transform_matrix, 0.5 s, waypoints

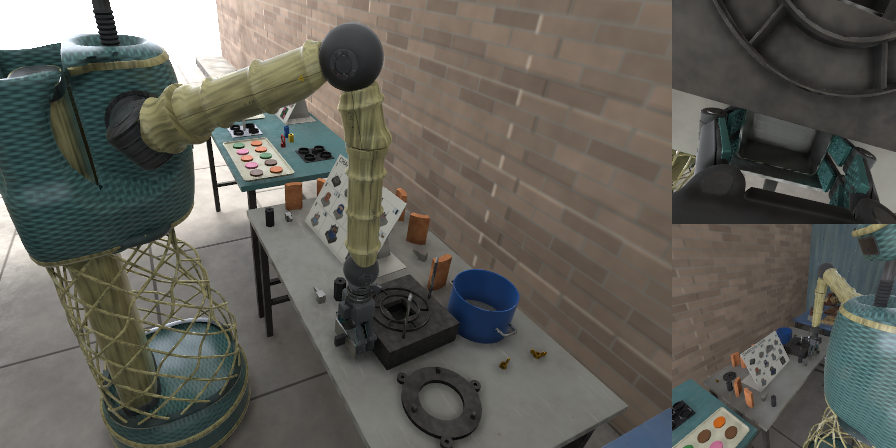R 456 -580 32, 0 0 -100, -1 -100 0, 88. Base. Camera 14 -1231 892, 41 73 -54, 88 -47 3
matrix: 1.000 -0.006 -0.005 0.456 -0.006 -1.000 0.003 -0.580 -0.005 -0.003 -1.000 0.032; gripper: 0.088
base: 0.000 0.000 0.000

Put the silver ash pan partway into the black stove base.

matrix: 1.000 -0.005 -0.008 0.456 -0.005 -1.000 0.005 -0.580 -0.008 -0.005 -1.000 0.032; gripper: 0.102
